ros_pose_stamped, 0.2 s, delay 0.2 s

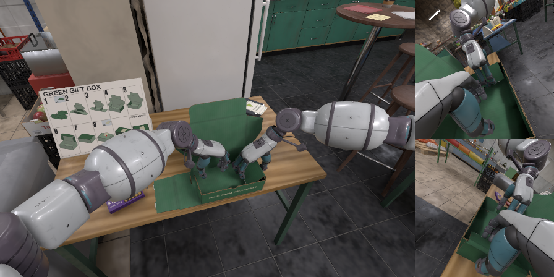R 708 -99 830, 0 0 -100, 7 100 0, 56, tips 21 20 153, 30 96 155, 6 96 154. L 735 51 861, 0 -2 -100, -22 98 -2, 55, tips 21 -20 154, 30 -96 155, 6 -96 154. Base. Camera 243 205 1505, 71 -20 -68, -28 -96 -1
right_pose: {position: {x: 0.7079, y: -0.0993, z: 0.8302}, orientation: {x: -0.035, y: -0.999, z: 0.000, w: 0.000}}
right_gripper: {position: 0.0561}
right_thumb: {thumb_x: 0.0212, thumb_y: 0.0199, thumb_z: 0.1533}
right_index: {index_x: 0.0303, index_y: 0.0964, index_z: 0.1549}
right_middle: {middle_x: 0.0059, middle_y: 0.0964, middle_z: 0.1544}
left_pose: {position: {x: 0.7346, y: 0.0509, z: 0.8610}, orientation: {x: 0.108, y: -0.994, z: 0.012, w: 0.001}}
left_gripper: {position: 0.0553}
left_thumb: {thumb_x: 0.0213, thumb_y: -0.0204, thumb_z: 0.1536}
left_index: {index_x: 0.0299, index_y: -0.0959, index_z: 0.1547}
left_middle: {middle_x: 0.0056, middle_y: -0.0963, middle_z: 0.1544}
base: {forward: 0.0000, left: 0.0000, turn_left: 0.000}

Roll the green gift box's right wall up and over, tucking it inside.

right_pose: {position: {x: 0.7081, y: -0.0991, z: 0.8303}, orientation: {x: -0.035, y: -0.999, z: 0.001, w: 0.000}}
right_gripper: {position: 0.0548}
right_thumb: {thumb_x: 0.0222, thumb_y: 0.0209, thumb_z: 0.1533}
right_index: {index_x: 0.0304, index_y: 0.0963, index_z: 0.1548}
right_middle: {middle_x: 0.0060, middle_y: 0.0962, middle_z: 0.1542}
left_pose: {position: {x: 0.7374, y: 0.0381, z: 0.7980}, orientation: {x: 0.109, y: -0.994, z: 0.012, w: -0.002}}
left_thumb: {thumb_x: 0.0215, thumb_y: -0.0201, thumb_z: 0.1537}
left_index: {index_x: 0.0299, index_y: -0.0961, index_z: 0.1548}
left_middle: {middle_x: 0.0056, middle_y: -0.0956, middle_z: 0.1546}
base: {forward: -0.0001, left: 0.0001, turn_left: 0.000}
